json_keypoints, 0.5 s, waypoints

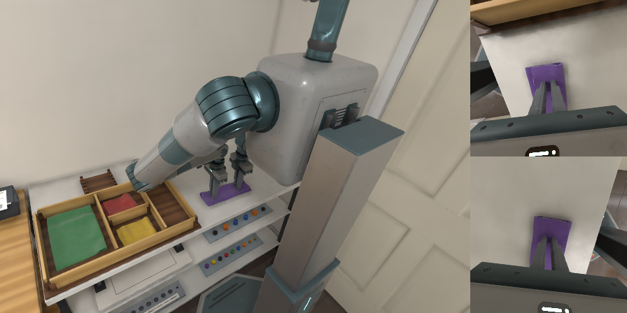R 398 -139 14, 0 0 -100, -100 5 0, 12. L 406 0 14, 1 -1 -100, 100 -5 1, 12. Base. Camera -319 550 855, 62 -56 -56, -60 -79 12
{"right": {"points": [397.9, -139.8, 133.9, 414.0, -140.2, 14.0, 382.0, -138.6, 13.9]}, "left": {"points": [404.9, 0.2, 133.6, 421.7, -1.3, 13.7, 389.9, 0.4, 13.5]}, "base": [0.0, 0.0, 0.000]}

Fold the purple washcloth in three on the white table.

{"right": {"points": [362.1, -130.7, 133.0, 377.1, -131.1, 12.9, 345.2, -129.9, 13.1]}, "left": {"points": [367.7, 9.9, 131.7, 382.9, 8.6, 11.6, 351.0, 9.8, 11.8]}}
